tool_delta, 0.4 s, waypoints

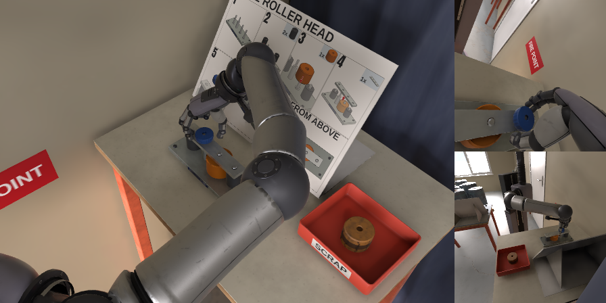R -45 662 639, 1 100 0, -100 1 6, 46, tips 12 10 104, 20 69 105, 6 69 105, -9 33 55. Base. Camera 747, 0 75 67, 100 0 0

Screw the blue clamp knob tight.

R501503500499500405501t500500500m500500500r500500500 B500500500
